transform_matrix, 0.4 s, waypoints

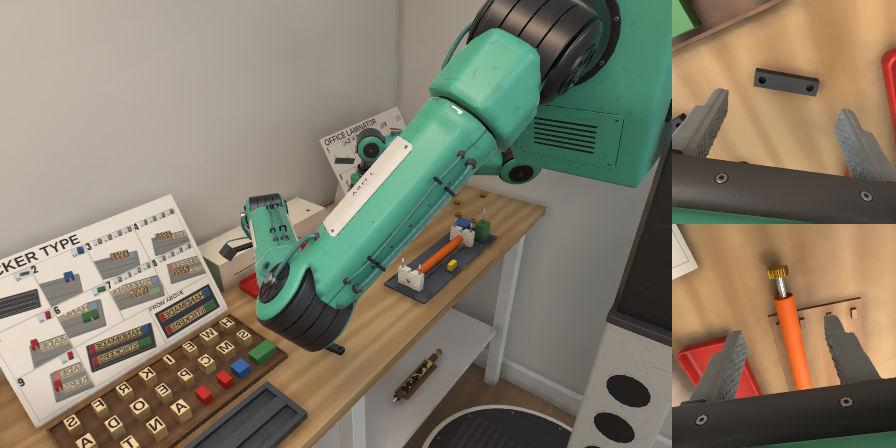R 545 -48 101, 0 0 -100, -100 9 0, 62. L 521 316 72, 0 0 -100, 84 -54 0, 86. Base. Camera -131 801 694, 60 -63 -49, -74 -67 -5
right matrix: -0.092 -0.996 0.003 0.545 -0.996 0.092 -0.001 -0.048 0.001 -0.003 -1.000 0.101; gripper: 0.062
left matrix: 0.537 0.844 -0.001 0.521 0.844 -0.537 -0.002 0.316 -0.002 0.000 -1.000 0.072; gripper: 0.086
base: 0.000 0.000 0.000

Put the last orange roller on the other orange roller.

right matrix: -0.054 -0.999 0.002 0.549 -0.999 0.054 -0.003 0.052 0.003 -0.002 -1.000 0.054; gripper: 0.044
